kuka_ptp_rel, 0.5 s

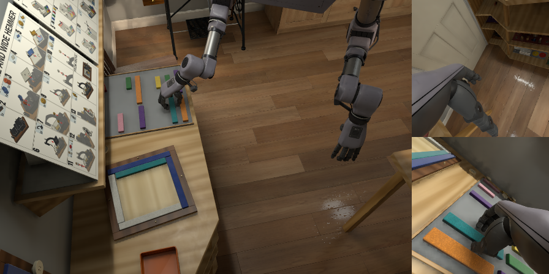R joints -41 7 101 -37 -50 86, 184 -388 832, 0 0 -100, 51 -86 0, 32, tips 14 23 125, 23 70 125, 5 70 125, -11 40 66, -27 38 59. L joints -32 9 126 6 -80 6, 224 300 916, -38 0 -92, -92 -1 38, 96, tips 15 12 123, 26 -105 124, 5 -106 125, -16 -106 122, -40 -102 103. Torso joints 705. Base. Camera 976 65 1881, -53 -20 -82, -32 95 -3

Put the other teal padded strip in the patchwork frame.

R: PTP_REL {A1 0.60, A2 -0.19, A3 -1.67, A4 -0.66, A5 0.92, A6 0.76}
R: GRIP(28.3)
R: SET_thumb({thumb_x 0.9, thumb_y 4.1, thumb_z 0.0})
R: SET_index({index_x 0.3, index_y -2.4, index_z 0.0})
R: SET_middle({middle_x 0.0, middle_y -2.2, middle_z -0.4})
L: PTP_REL {A1 0.01, A2 0.05, A3 0.01, A4 0.03, A5 -0.01, A6 0.03}
